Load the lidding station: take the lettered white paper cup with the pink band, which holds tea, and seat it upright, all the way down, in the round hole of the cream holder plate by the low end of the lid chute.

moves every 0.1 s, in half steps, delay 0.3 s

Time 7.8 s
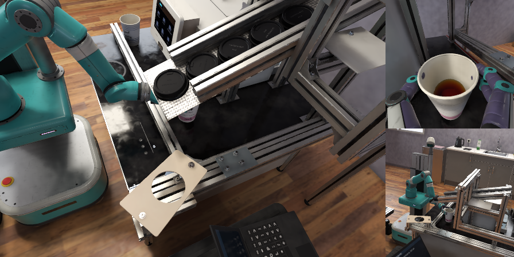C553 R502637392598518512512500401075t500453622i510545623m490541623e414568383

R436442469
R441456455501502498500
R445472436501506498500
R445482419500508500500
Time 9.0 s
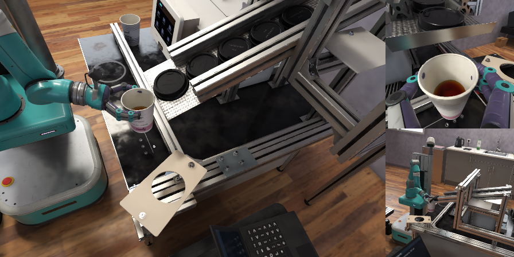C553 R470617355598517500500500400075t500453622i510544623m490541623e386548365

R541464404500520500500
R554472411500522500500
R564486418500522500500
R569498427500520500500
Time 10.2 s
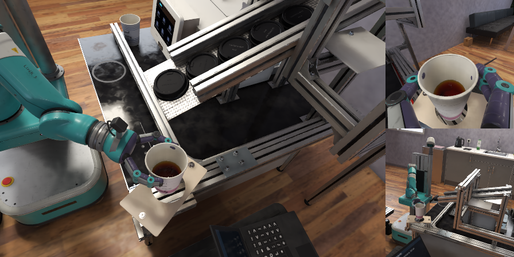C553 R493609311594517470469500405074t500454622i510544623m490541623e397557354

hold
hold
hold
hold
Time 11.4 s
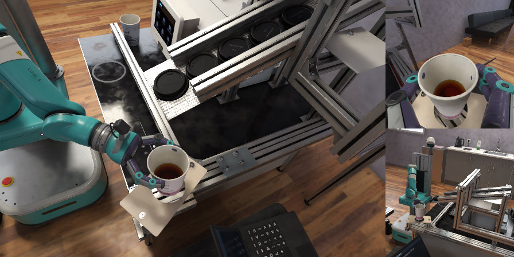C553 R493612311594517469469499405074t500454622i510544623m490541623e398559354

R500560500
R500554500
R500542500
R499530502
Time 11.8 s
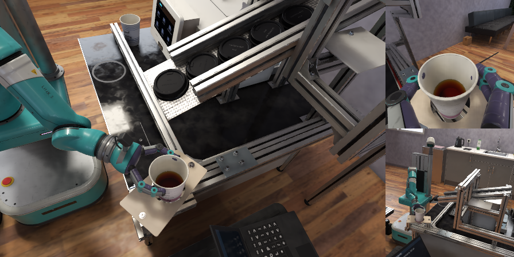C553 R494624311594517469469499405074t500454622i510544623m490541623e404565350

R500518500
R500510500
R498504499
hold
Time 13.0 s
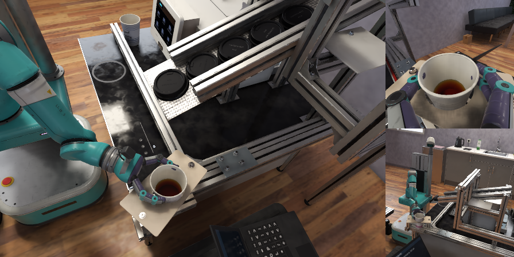C553 R494633311594517469469500405074t500454622i510544623m490541623e407570348

Rt500489500i500511500m500514500
Rt500492500
Rm500510500
Ri500502500
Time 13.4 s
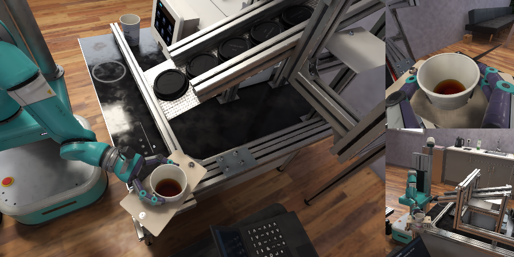C553 R494633311594517469469499405081t500450622i510548623m490544623e407570348

hold
hold
R497500500
R490498503
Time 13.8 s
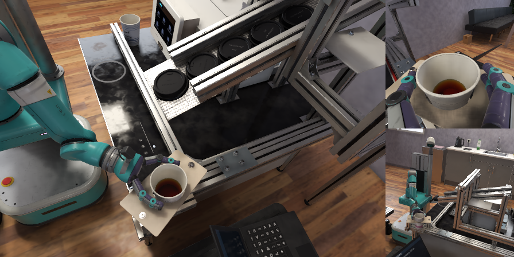C553 R494633311594517469469499405101t500442622i510557623m490557623e407570348

R478496507
R459490513
R440482519
R425474525
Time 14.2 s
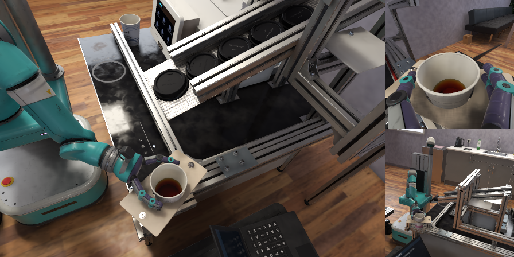C553 R492632312594517469469499405101t500442622i510557623m490557623e406568349

R420466526
R423464526
R433466521
R452474515
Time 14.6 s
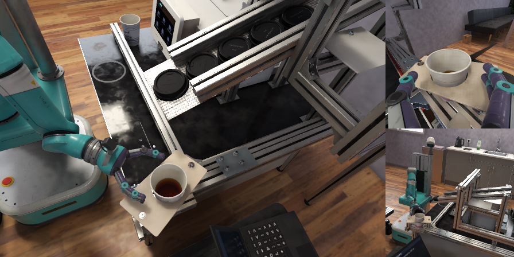C553 R480628316594517469469499405101t500442622i510557623m490557623e398560351

R471482509
R488490503
R496496502
hold
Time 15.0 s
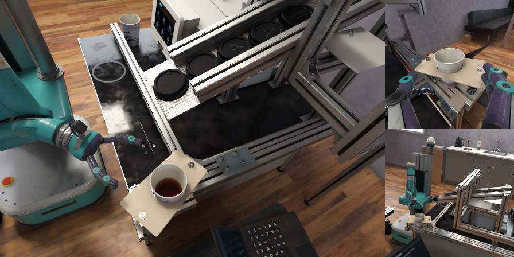C553 R468623320594517469469499405101t500442622i510557623m490557623e391554354

hold
hold
hold
hold
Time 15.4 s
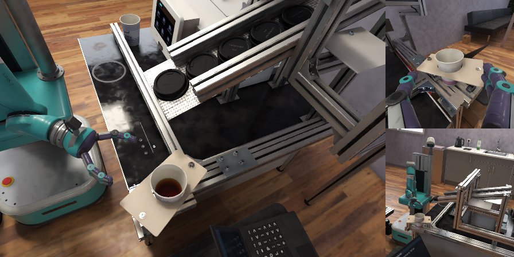C553 R466621320594517469469499405101t500442622i510557623m490557623e389553355

hold
hold
hold
hold
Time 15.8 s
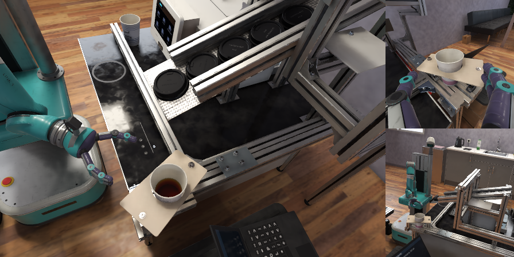C553 R466621320594517469469499405101t500442622i510557623m490557623e389553355

hold
hold
hold
hold
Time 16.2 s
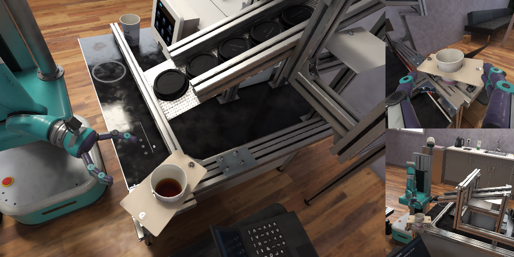C553 R466621320594517469469499405101t500442622i510557623m490557623e390553355

hold
hold
hold
hold
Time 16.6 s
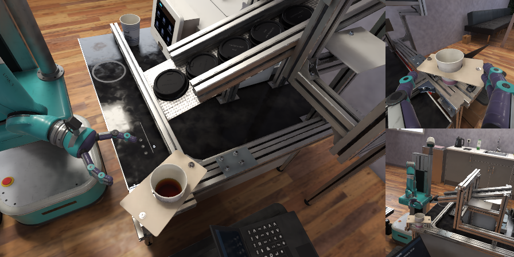C553 R466621320594517469469499405101t500442622i510557623m490557623e390553355

done
